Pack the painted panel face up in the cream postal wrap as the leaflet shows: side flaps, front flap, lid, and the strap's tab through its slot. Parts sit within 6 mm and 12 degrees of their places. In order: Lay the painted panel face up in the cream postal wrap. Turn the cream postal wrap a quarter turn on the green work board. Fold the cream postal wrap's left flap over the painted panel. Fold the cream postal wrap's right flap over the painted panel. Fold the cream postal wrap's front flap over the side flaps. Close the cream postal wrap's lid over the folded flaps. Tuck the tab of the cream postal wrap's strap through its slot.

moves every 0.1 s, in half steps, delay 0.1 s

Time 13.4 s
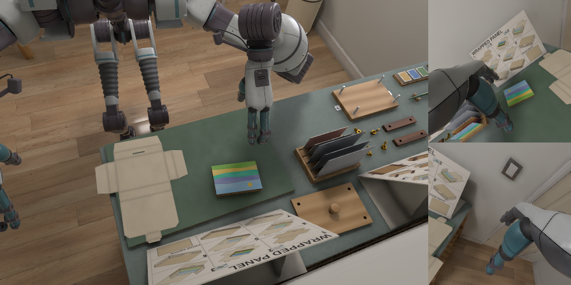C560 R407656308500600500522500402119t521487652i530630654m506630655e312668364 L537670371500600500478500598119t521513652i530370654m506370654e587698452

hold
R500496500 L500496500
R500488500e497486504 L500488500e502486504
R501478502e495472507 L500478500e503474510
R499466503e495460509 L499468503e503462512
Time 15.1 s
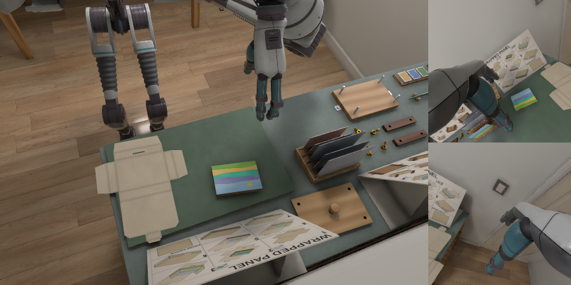C560 R407624308500600499522499402119t521487652i530630654m506630655e312634369 L537638371500600499478501598119t521513652i530370654m506370654e587666454

R498460501e499454507 L500460500e499458507
R498458501e497452508 L500458500e499456507
R500454500e499450507 L500454500e499454507
R501452502e500448509 L498454501e499452507
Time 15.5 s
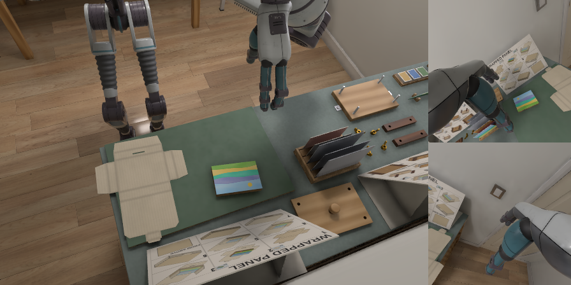C560 R407615309500600499522499402119t521487652i530630654m506630655e311623370 L537629371501600499478501598119t521513652i530370654m506370654e587656455

R501454502e498448510 L498454501e498452510
R500454500e497446512 L501454502498500501500e499450512
R500456500e499450512 L501456502e499454512
R498462501e499456512 L500462500e496458511
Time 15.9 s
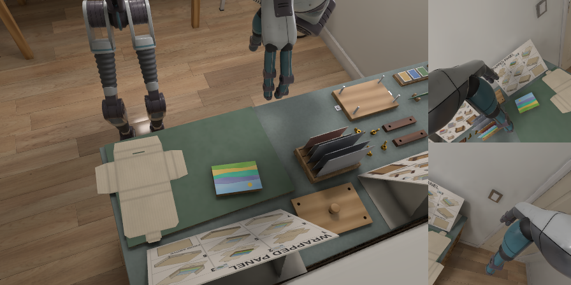C560 R407605309500600499522499402119t521487652i530630654m506630655e311612372 L537620372500600499478501598119t521514652i530370654m506370654e586646457

R500460500e498452514 L499460498e494454512
R500458500e497446517 L500458500e496450515
R500462500e497446517 L500460500e496452515
R500472500e497454517 L500470500e494458516
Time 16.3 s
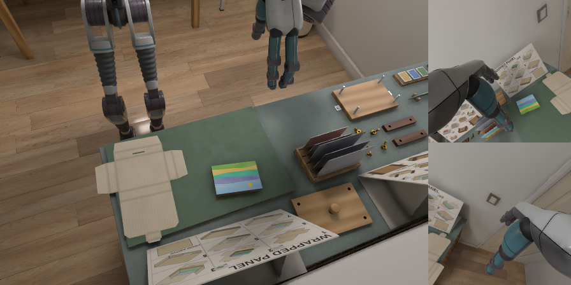C560 R407597309500600499522499402119t521487652i530630654m506630655e311601375 L537611371500600499478501598119t521513652i530370654m506370654e585636460

R501480497500500500500e498460519 L501480497502500499500e494464520
R502494495e498472514 L501492497e495476518
R500504496502500499500 L501502497503500501500e499492512
R499512498503500501500 L499508498e498504501
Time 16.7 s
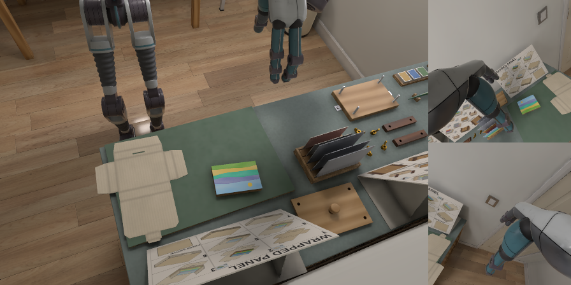C560 R407595308500600500522500402119t521487652i530630654m506630655e310596378 L537609371500600500478500598119t521514652i530370654m506370654e584631463

hold
L500494500
hold
hold
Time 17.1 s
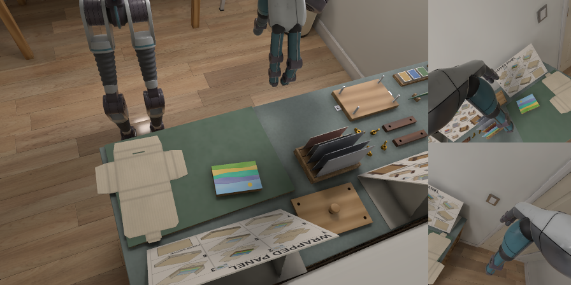C560 R407596308500600500522500402119t521487652i530630654m506630655e310596378 L537609371500600501478499598119t521514652i530370654m506370654e584631463

R500496500 B501504502
B502510505
B504518508
B505525510
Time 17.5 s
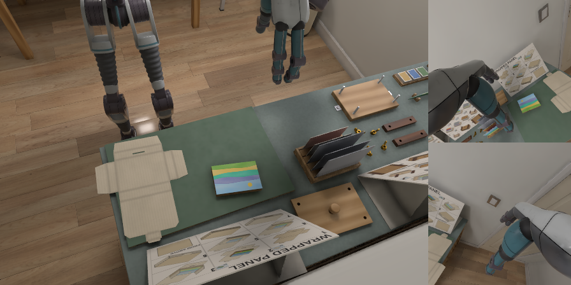C560 R412596308500600500523500403119t521487652i530630654m506630655e316596377 L541609372500600501477500597119t521514652i530370654m506370654e589631465

B506530513
B507533514
B507534515
B507533514
